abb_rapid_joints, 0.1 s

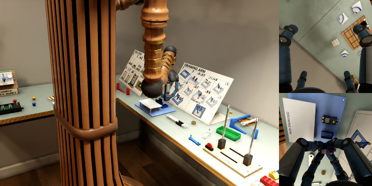R joints -48 7 12 101 -2 -110 77, 476 63 94, -2 -2 -100, 76 -65 -1, 22, tips 0 -21 177, 20 -4 176, -3 20 177, -22 3 177. L joints 19 87 112 114 102 71 134, 241 724 262, 0 0 -100, 0 -100 0, 195, tips 0 110 179, 110 0 179, 0 -110 179, -110 0 179. Torso joints 528. Base. Camera -525 -964 652, 57 74 -36, 80 -59 4
T_ROB_R: MoveAbsJ [-48.2,7.4,11.9,101.1,-1.6,-109.7,76.6], vmax, fine, tool0;
T_ROB_R: g_MoveTo 21.8;
T_ROB_R: Set_thumb [0.0,-21.1,177.3];
T_ROB_R: Set_index [19.7,-3.9,176.1];
T_ROB_R: Set_middle [-3.4,20.4,176.8];
T_ROB_R: Set_ring [-22.3,3.5,177.3];
T_ROB_L: MoveAbsJ [19.0,87.1,112.1,114.4,102.4,71.3,134.0], vmax, fine, tool0;
T_ROB_L: g_MoveTo 195.4;
T_ROB_L: Set_thumb [0.0,109.8,178.8];
T_ROB_L: Set_index [109.8,0.0,178.8];
T_ROB_L: Set_middle [0.0,-109.8,178.8];
T_ROB_L: Set_ring [-109.8,0.0,178.8];
Set_torso [528.3];
Set_base [0.0,0.0,0.0];

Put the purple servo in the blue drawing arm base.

T_ROB_R: MoveAbsJ [-49.7,8.4,12.3,97.8,-1.5,-107.4,89.6], vmax, fine, tool0;
T_ROB_R: g_MoveTo 6.7;
T_ROB_R: Set_thumb [-1.0,-9.1,171.3];
T_ROB_R: Set_index [7.6,10.9,169.0];
T_ROB_R: Set_middle [8.5,4.4,167.8];
T_ROB_R: Set_ring [-3.3,-11.5,166.3];
Set_base [0.0,0.1,0.0];
